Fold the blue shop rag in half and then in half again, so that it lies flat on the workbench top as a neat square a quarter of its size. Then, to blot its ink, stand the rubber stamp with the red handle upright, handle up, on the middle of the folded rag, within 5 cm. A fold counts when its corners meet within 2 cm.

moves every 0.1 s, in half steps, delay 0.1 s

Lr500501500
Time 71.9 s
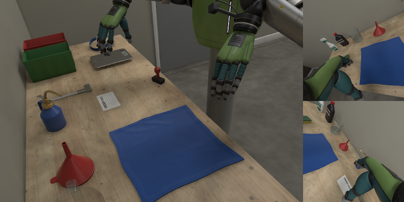C536 R465581451500600500440500420096t515488623i521606624m504606625r487607622l472604602e444548548 L545589388500600500560500580096t515512623i521394624m504394625r487393622l472396602e630584387

R507508490500502500500i500499500m500499500r500499500 L493506493500502500500i500501500m500501500
R518520475500506500500 L481516480500506500500
R525530463500508500500t500503501i500498501r500498500l500499501 L471524469500508500500t500497501i500502501r500501500l500501501
R531536457500510500500t500501500r500499500l500499500 L469528466500510500500t500499500l500501500
R534542454500512500500t500501500i500497501r500498500l500498501 L466530463500512500500t500499500i500503501r500502500l500502501
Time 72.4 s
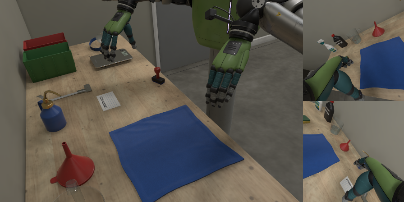C536 R470587444500600500436500423096t515490624i521604625m504605625r488605622l472603603e444550538 L539593382501600500564500577096t515510624i521396625m504395625r487395622l472397603e629586388

R536546450500514500500t500506501i500495501m500496500r500497500l500498501 L462534459500514500500t500494501i500505501m500504500r500503500l500502501
R536548450500514500500t500503501i500498500m500497500r500498500l500500501e514510427 L462538459499514501500t500497501i500502500m500503500l500500501
R537550452500514500500t500503501m500499500l500501500 L466540461499514501500t500497501m500501500r500501500l500499499
R537552455500516500500t500501500i500501500m500499500r500498500l500499501 L466542463500516503500t500499500i500499500m500501500r500503500l500501501
R534552454499516501500t500506501i500498501r500496500l500496502 L466544463499516501500t500494501i500502501r500504500l500504502
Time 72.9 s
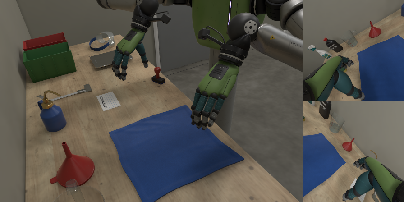C536 R480601430501600501426501433093t515494625i521601625m504603625r488602622l472603603e448554518 L529604371500600500574499567093t515506625i521399625m504397625r488398622l472399604e625590388

R528552457499516501500t500502500i500496500m500497500r500498500l500498501 L469546466499516501500t500498500i500504500m500503500r500502500
R528552460500516500500t500502500i500498500m500499500r500496500l500496502 L471546469500516500500t500498500i500502500m500501500r500504500l500503502
R527554464500516500500t500510501i500495500m500497500e527524447 L474546472500516500500t500490501i500505500m500503500
R524552470500516500500t500501500i500499500m500497500 L475546476499516501500t500499500i500501500m500503500l500499500
R518548475500516500500t500501500i500497500m500495500r500497500l500499500 L479544481499516501500t500499500i500503500m500505500r500502500l500501501
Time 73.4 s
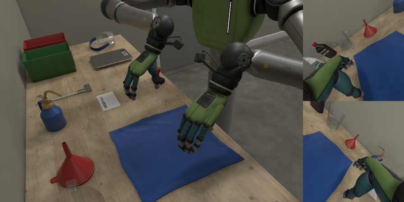C536 R487615420500600501416501445080t515502625i521595626m504599625r488597622l472597606e456562502 L521616363501600500584499554080t515498625i521405626m504401625r488403622l472403606e621594390

R515546478499516501500t500497499i500501500m500499500r500497500l500498501 L484542482500516503500i500499500m500501500r500503500l500502501
R512546483499514501500t500508500i500496500m500498500 L488540484500514503500t500492500i500504500m500502500
R512542489500512500500t500500499i500499499m500497500 L490538490500512500500t500500499i500501499m500503500
R509538492500508500500t500504500i500498500m500497500 L493536493500508500500t500497500i500502500m500502500
R504534493t500514500i500493501m500493500e509512489 L495534494t500486500i500508501m500507500
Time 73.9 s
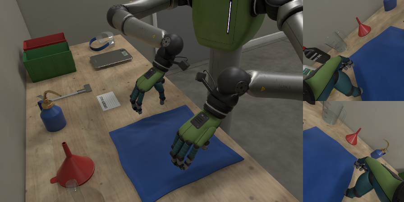C536 R490627416500600500410500456077t515502625i521593625m504595625r488594622l472594607e461569495 L518627360500600500590500544077t515498625i521407625m504405625r488406622l472405607e620598391

R503530494t500498500i500499500m500498500 L497530497t500502500i500501500m500502500
R500524497i500501500 L499524499i500499499
R501516499i500504499m500502500 L501518499
R500508500 Li500498500
hold
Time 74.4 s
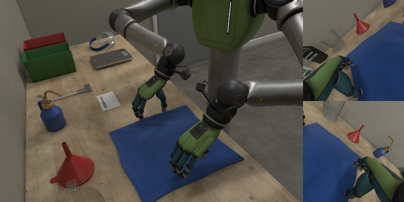C536 R491632415500600500410500456077t515501625i521593625m504593625r488594622l472594607e462571494 L518633359500600500590500544077t515499625i521407625m504407625r488406622l472405607e620600392

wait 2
R501502501 L500502500
R500508500 L497506500
R500512500 L497510500
R500512500 L500512500
R501510499 L501512501
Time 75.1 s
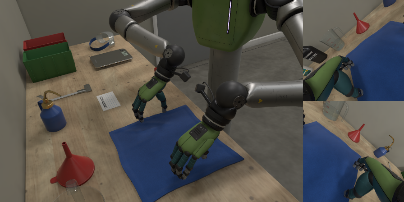C536 R491634415500600500410500456077t515501625i521593625m504593625r488594622l472594607e462573494 L517634359500600500590500544077t515499625i521407626m504407625r488406622l472405607e620601392

R501510499 L500512500
R500510500 L500512500
R500512500 L500512500
R500510500 L500510500
R500506500 L500508500
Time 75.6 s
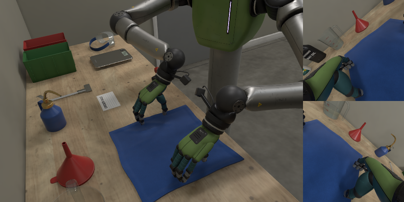C536 R491637415500600500410500456077t515501625i521593625m504593625r488594622l472594607e463574494 L518638359500600500590500544077t515499625i521407626m504407625r488406622l472405607e620602393

R500506500 L500506500
R500506500 L500506500
R500506500 L500506500
R500504500 L500504500
R500504500 L500504500
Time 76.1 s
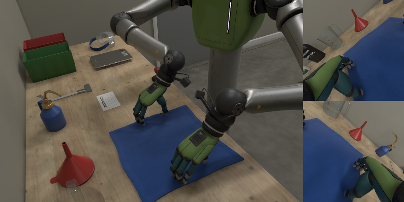C536 R491639415500600500410500456077t515501625i521593625m504593625r488594622l472594607e463575494 L518639359500600500590500544077t515499625i521407626m504407625r488406622l472405607e620602393

R500506500 L500506500
R500506500 L500506500
R500506500 L500506500
R500506500 L500506500
R500506500 L500506500
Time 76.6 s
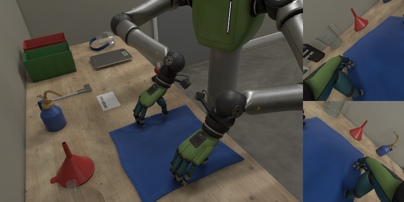C536 R491640415500600500410500456077t515501625i521593625m504593625r488594622l472594607e463576494 L517641359500600500590500544077t515499625i521407626m504407625r488406622l472405607e620603394

R500506500 L500508500
R500506500 L500508500m500499500
R500500500 L500500500i500499500
hold
hold
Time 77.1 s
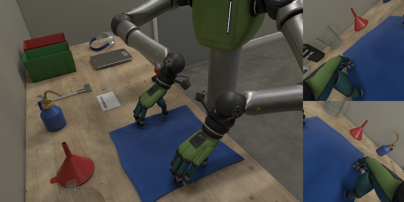C536 R491641415500600500410500456078t515500625i521593625m504593625r488594622l472594607e463576494 L517641359500600500590500544077t515500625i521407626m504407625r488406622l472405607e620603394

hold
Lt500499499
Li500499499
hold
R500504500 L500504500
Lt500500501m499499501
R500506500 L500506500i500500501
Lt500500501
Lm500498500
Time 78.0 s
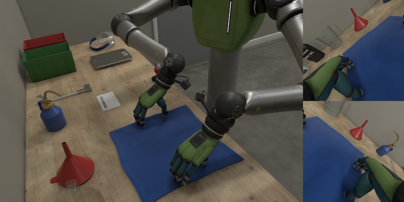C536 R491641415500600500410500456078t515500625i521593625m504593625r488594622l472594607e463577494 L517641359499600500590501544077t515499625i521406625m504407626r488406622l472405607e620603394

R500506500t500501499 L500508500i500501500
Lt500501500i500499500
R500508500 Lt500497500i500501500m500501500r500505500l500504502
Rt500501500m500500501 Lt500493500i500503500m500502500
Rt500503501i500498501m500498501r500497500l500498501 Lt501489500i500505500m500503500
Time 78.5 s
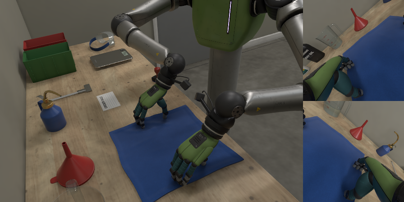C536 R491641415499600500410499456078t515501624i521593625m504593625r488594622l472594607e463577494 L517641359499600500590501544076t515498625i521407626m504407625r488410622l472408608e620603394

Ri500498500m500497501 Lt501481500i500510501m500506500r500503500l500502501
Rt500505501i500496500m500496500r500497500l500497501 Lt501477498i500513500m500509499r500504500l500503501
Rt500509501i500497500m500498500r500496500l500496501 L501510499m500509500r500505500l500505500
Rt501519500i500493501m500496500r500496500 Lt500490499i500509499m500509500r500508500l501509500
R500506500t502529498i500488501m500493500 L501508501t500498499i500508499m500509500r500511500l500511499
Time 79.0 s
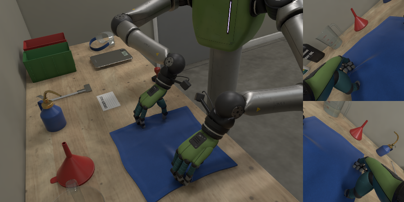C536 R491641415499600500410500456069t515506625i521590626m504591625r488589622l473589609e463577494 L517641359499600500590501544041t516475623i521419626m504417625r488416622l472416609e620603394

Rt502532495i500484499m500491499r500497500l500499500 Lt500501500i500506499l500506500
Rt502525495i500485498m500489499r500494500l500495500 L503508500t500506501i500501500m500501500r500502500l500500501
Rt500510497i500488498m500489499r500489500l500489500 Lt500514502i500494501m500494501r500493500l500492501
R501506501t499499501m500491500r500487500l500487500 Lt499517502i500491501m500491501r500489500l500491500
R501506501t499493502i500496500r500488500l500489500 Lt499516500i500491500m500491501
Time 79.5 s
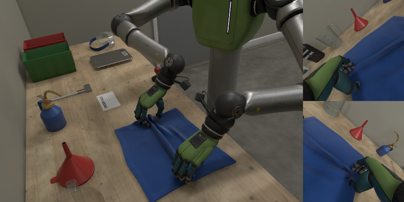C536 R491641415499600500410499456022t517537620i521572624m504576624r488578622l473579609e463577494 L517641359499600500590501544049t515483625i521419626m504419625r488418622l472415610e620603394

Rt499492503m500497501r500492500l500493500 Lt500513499i500492499m500493500l500497499
R501508501t499493502i500500501m500498501r500495500l500495500 Lt500510499m500495500
Rt499494502 Lt500507500i500496500
Rl500499500 Lt500500501i500500501m500499501r500504500l500503500
R501508501t500491501i500504500m500503500r500504500l500504501 Lt500489500i500506500m500502500r500506500l500506500
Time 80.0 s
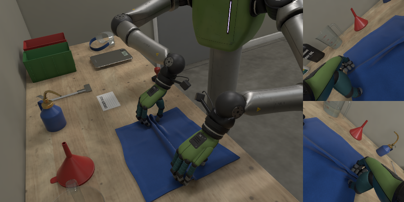C536 R490641415499600500410499456027t515529623i521571625m504573625r488569622l473571609e463577494 L517641359499600500590501544068t515496624i521412625m504413625r488414622l472412609e620603394

Rt500485501i500509500m500508500r500511500l500509501 Lt501479499i500511500m500505500
Rt500482501i500512500m500511501r500512500l500512500 Lt502469496i500516499m500508499
Rt500483501i500511501m500510501r500511500 Lt502472495i500515499m500509499r500503500l500502500
R500506500t500486500i501509500m500508501l500507499 Lt501486497m500508500r500507500l500506500
Rt500488500 Lt500499500m500507500r500510500l500510500
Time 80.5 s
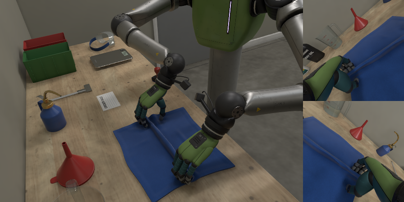C536 R491641415500600500410500456056t515512624i521583625m504583625r488583622l473584609e463577494 L517641359499600500590501544023t517464620i521428625m504423624r488422622l472420609e620603394

Ri501504500m500504501 L501508501t499506502m500505501r500510500l500510500
Rt500501500i500501500m500502500r500497500l500498500 Lt499506502i500502500r500506500l500506500
Rt500511500i500496500m500499500r500495500l500495500 Lt499509502i500498501m500498501r500499500l500498500
R500508500t501522499i499490500m500496500 Lt499515502i500492501m500494501r500491500l500491500
Rt502532495i499484499m500492499 Lt499517502i500489501m500491501r500489500l501489500
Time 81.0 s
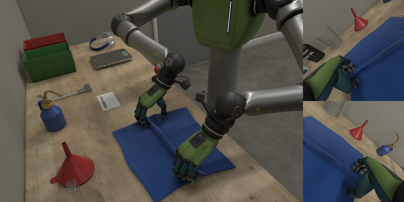C536 R491641415500600500410500456055t515514624i521582625m504584625r488580622l473581609e463577494 L517641359499600500590501544031t515473623i521429625m504427624r488427622l472425609e620603394

Rt502528494i499486498m500492499r500498500l500498500 L501510499t500516502i500488501m500491501r500491500l501491500
Rt501515497i500490499m500492500r500494500l500494500 Lt500513501i500490500m500493501
Rt499500501m500494501r500491500l500492500 Lt500511500i500493500m500495501l500498500
Rt499493503i500498501r500491500l500492500 L501510501m500496501
R501506501t499493502i500499500 L501508501t500501500i500499500m500498500r500503500l500503500
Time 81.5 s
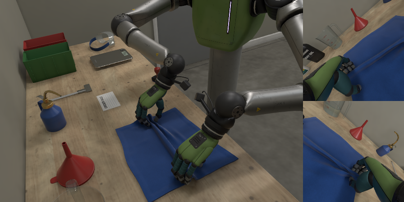C536 R490641415499600500410499456021t516536621i521570625m504573624r488571622l473573609e463577494 L517641359499600500590501544057t515490624i521417625m504419625r488419622l473416609e620603394

Rt499491502i500502500m500501500r500501500l500501500 Lt500490500i500503500m500501500r500505500l500505500
Rt499486502i500506500m500504500r500507500l500507500 Lt501480498i500509499m500504499
Rt499483502i500508501m500506501r500510500l500509500 Lt502471495i500514499m500507499
Rt500484501i501508501m500506501l500507500 Lt502474494i500514499m500508499l500502500
Rt500486501i501507501m500506501 Lt501487497i500508499m500507500r500504500l500504500
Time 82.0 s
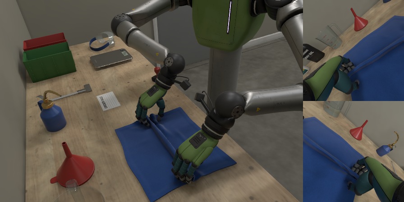C536 R491641415500600500410500456041t515520624i521576625m504576625r488578622l473580609e463577494 L517641359499600500590501544024t516465621i521428624m504424624r488424622l473421609e620603394

Rt500489501i501505501 L503508500t500500501i500504500m500505501r500507500l500507500
Ri500504500m499504501 Lt499507503i500501500r500507500l500507500
Rt500494500i500503500 Lt499508503i500500501m500502501r500506500l500506500
Rt500496500 L501510499t499507503r500504500l500504500
Rt500503500i500498500m500498501r500497500l500498500
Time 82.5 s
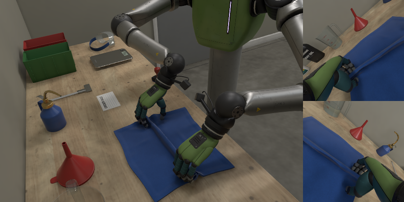C536 R491641415500600500410500456054t515511624i521580625m504580625r488579622l473581609e463577494 L517641359499600500590501544022t516468623i521431625m504429625r488432622l472430609e620603394

R500506500t501510500i500496500m500498500r500495500l500496500 L503510500t500506501i500497500m500499500r500498500l500498500
Rt502523497i500489499m500495499 Lt500511501i500494501m500496501r500493500l500493500
R500508500t503534492i499483497m500491498r500497500l500497500 L503510500t500514501i500493501m500494501r500491500l500491500
Ri500485497m500491498r500496500l500495500 Lt499514501i500493501l500493500
Rt501511498i500491499m500493500r500493500l500493500 Lt499512501i500494501m500494501
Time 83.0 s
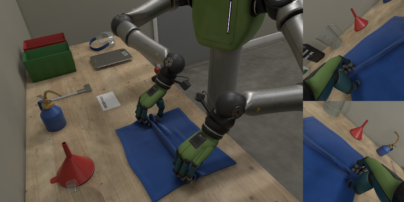C536 R490641415500600500410500456013t517541619i520566623m504571623r488574622l473576609e463577494 L517641359499600500590501544036t515478624i521427625m504426625r488425622l472423609e620603394

Rt499496502i500497500m500496501r500492500l500492500 L503508500t499509501i500494501
R501506501t498492504i500498501r500493500l500493500 Lt500507501i500495500
Rt498492503m500498501r500494500l500494500 Lm499497501
Rt499493503i500500501
L500508500t500497500i500502500m500502500r500502500l500502500
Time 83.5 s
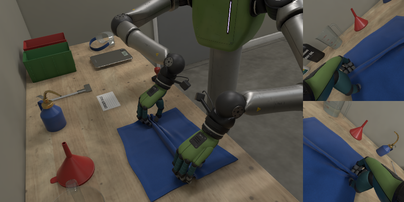C536 R490641415499600500410499456017t516534622i521565625m504567624r488563622l473565609e463577494 L517641359499600500590501544048t515485625i521422625m504423625r488424622l472422609e620603394

Rt500493501i500503500m500502500r500503500l499503500 Lt501491499i500504500r500505500l500505500
Rt499489502i500506501m500505501r500508500l499508500 Lt502481497i500509499m500504499
Rt499487502i500508501m500507501r500509500l500511500 Lt502472493i500514497m500507498
Rt499488501i500508501m500507501r500508500 Lt502479495i500512498m500507499r500503500l500503500
Rt500488501i500508500m500506501 Lt500492498i500507499m500505500r500505500l500505500
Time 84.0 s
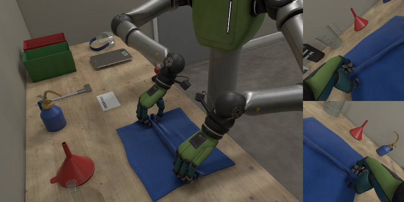C536 R491641415500600500410500456030t515526624i521571625m504571625r488572622l473575609e463577494 L517641359499600500590501544014t517461620i521434623m504430623r488429622l472427609e620603394

Rt500490501m500505501 L500506500t499504502i500501501m500503501r500506500l500506500
R500508500t500491501i501505500 L503508500t499507503r500505500l500505500
R500506500 L503508500t499508503i500499501r500504500l500504500
Rt501494500 Lt499507502r500503500l500503500
R501508501t501501500i500498500m500498500r500498500l500498500
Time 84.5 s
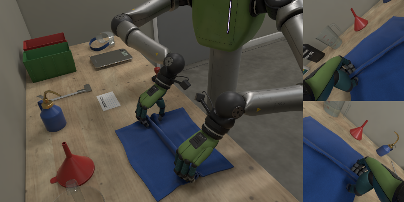C536 R491641415500600500410500456043t515517625i521576625m504575625r488574622l473576609e463577494 L517641359499600500590501544017t516466622i521436624m504433624r488436622l472434609e620603394

Rt501508499m500499500r500496500l500496500 Lt499506501i500497501m500499501r500498500l500498500
Rt502519497i499492499m500496499 Lt500508502i500495501m500497501r500494500l500494500
Rt503529492i499487497m500493498 Lt500509502i500493501m500496501r500492500l501491500
R500506500t502527492i499487497m500492498r500498500l500498500 Lt500509501i500493501m500495501
Rt501513496m500494499r500497500l500496500 Lt500508501i500494501r500496500
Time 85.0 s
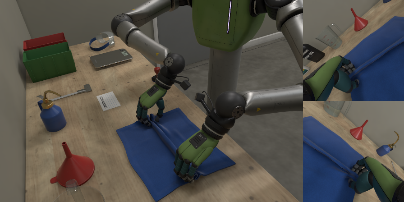C536 R491641415500600500410500456010t517542619i520566623m504568623r488570622l473572609e463577494 L517641359499600500590501544027t515473624i521431625m504431625r488430622l473427609e620603394

R500506500t499499502i500497501m500497501r500496500l500495500 Lt500508501i500495501m500496501l500499500
Rt499494503i500499501r500496500l500495500 Lt500507501i500495501
Rt499492503m500499501r500496500 Lm500497501
Rt499493503m500499501r500496500l500497500 L500508500i500496500
R500508500t499495502 Lt500499500i500501500m500502500r500503500l500503500
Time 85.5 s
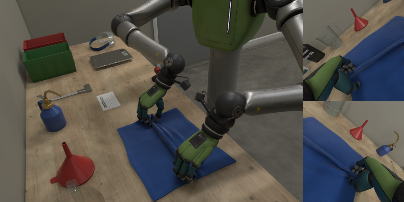C536 R491641415499600500410499456014t516536622i520565624m504566624r488564622l473566609e463577494 L517641359499600500590501544036t515479624i521428625m504428625r488428622l473426609e620603394

Rt499494502i501501501m500500501r500501500l500501500 Lt500493499i500504499m500501500r500506500l500506500
R501508501t499491502i501503501m500503501r500505500l500505500 Lt501484497i500509499m500503499
Rt499489502i501504501r500507500l500506500 Lt502477494i500512498m500505499
R501508501t500490502i500504501m500504501 Li500510498m500505499r500502500l500502500
Rt500490501i500504501m500504501 L503508500t501491498m500504500r500503500l500503500
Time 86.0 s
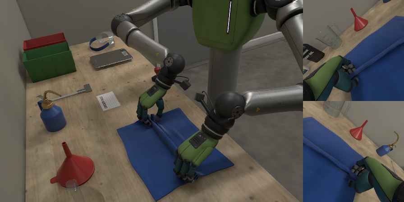C536 R491641415500600500410500456022t515530624i521567625m504567625r488569622l473570609e463577494 L517641359499600500590501544009t516460620i521438624m504433624r488434622l473432610e620603394

R500506500t500491501i500504501m500504501 Lt500502502i500502500r500504500l500504500
Rt500491501 L503508500t499506503i500500501
Rt500498500i500501500m500501500r500496500l500497500 Lm500500501r500502500
Rt501507499i500497499m500499500r500493500l500494500 Lt499506502i500498501r500499500l500499500
Rt501514497i500493498m500497499 Lt499508502i500496501m500499501r500497500l500497500
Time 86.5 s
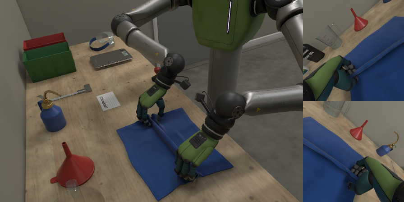C536 R491641415500600500410500456029t515525624i521568625m504569625r488567622l473568609e463577494 L517641359499600500590501544012t516464623i521438625m504435624r488438622l472436610e620603394

Rt502522495i500489498m500495499 Lt499509502i500495501r500495500l500495500
Rt502525491i499487496m500493498 Lt499505501i500498501m500501501r500499500l500499500
Rt502521492i499488497m500494499r500499500l500499500 Lt500504501
R501506501t502514495m500495499r500498500l500498500 Lt500501501m500499501r500504500l500504500
Rt501509497i500491498r500497500l500497500 Lt500495500i500501500m500501500r500505500l500505500
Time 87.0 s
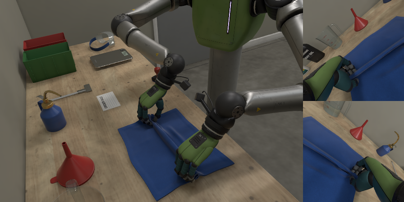C536 R491641415500600500410500456006t516542621i521562624m504564624r488562622l473564609e463577494 L517641359499600500590501544017t515468624i521437625m504435625r488436622l472434610e620603394

R500508500t501507498i500492498m500496500r500497500l500497500 Lt500495499
R500508500t500502500i500494499m500497500r500497500l500497500 L501508499t500497499r500503500l500503500
Lt500495499i500503500m500501500r500502500l500502500
Rr500498500l500498500 Lt501492498i500505499m500502500
R501506501t501509497i500492498m500496499 L501508501t501487496i500508498m500503499
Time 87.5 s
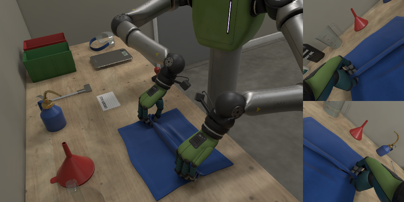C536 R490641415499600500410499456007t516540622i521561625m504562624r488559622l473560609e463577494 L517641359499600500590501544010t516463623i521439625m504437625r488441622l472439610e620603394

Rt502516493i500488496m500494498 Lt502480492i499512496m500506498r500502500l500501500
Rt502521491i499485495m500493498 Lt502478490i499514495m500507498l500502500
Rt503523489i499483494m500492497r500499500l500499500 L503510500t503477489i499516494m500507498
Rt503523489 Lt503477488m500507498r500501500
Rt503523488i499482493m501491497r500498500l500498500 L503508500t503476488i499517494r500502500l500501500
R500508500t503524488 Ll500502500
Lm500507497
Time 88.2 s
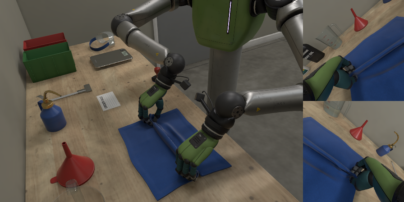C536 R491641415500600500410499456004t516542622i520561625m504561625r488557622l473558609e463577494 L517641359499600500590501544002t516457622i520440625m504441624r488444622l472442610e620603394

Rr500498499 L501510499500500497500t503475487i500518493m501508497r500502500
Ri500481493m500491497 Ll501501500
hold
Rl500499500 Li499518493
Rt503525488r500499500 L503510500
hold
Li499519493
R501506501m501490496r500499500l499499500 L503508500m500508497l500501500
R500498500 L503500500t503474487
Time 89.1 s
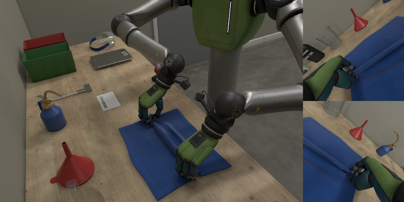C536 R491641415499600500410499456004t517542622i522561625m504560625r488555622l473556609e463577494 L517641359499600500590501544001t516457622i520441625m504441624r488445622l473444610e620603394

R500492500500500500500i498481492 L501494499500500500500r500501500
R500484500499502501500t502526487m500490496r500499500 L501486499
R499478499 L499478499499500501500t504473486i500520492m500508496l500501500
R499476499499500501500i499480492 L497474497r500501499
R496472498498500504500 L497472497498500504500i501520492
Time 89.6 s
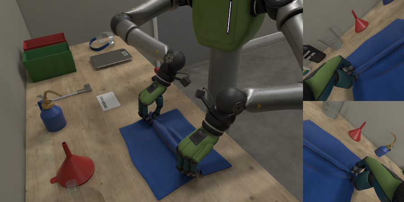C536 R491637415499600499410498456004t516542622i522561625m504560625r488554622l472556609e463575494 L517637359499600499590501544001t515457622i518440625m503442625r488446622l473445610e620602393

R496470498 L497470497
R496472498500500503500r500499500 L496470496499500501500
R494472497499500501500 L492470497499500501500m501508497
R493468496497500503500e497478500 L493470498498500504500
R492468497498500504500 L492470497498500504500
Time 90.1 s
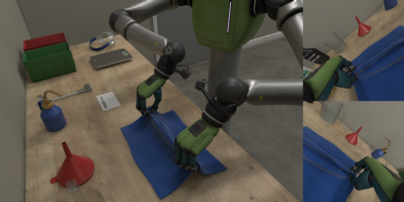C536 R489629414496600498410495457004t517542622i523560626m504560625r488553622l472556609e462571494 L516629358496600498590505544000t517457622i522440626m504442625r488447621l473445610e619600392

R490470495498500504500 L490470495
R489468494 L487468495500500503500r500501500
R489468494498500504500l500499500 L489468494498500504500
R487470495 L489470494m500508497
R486470494497500503500 L488470492497500503500
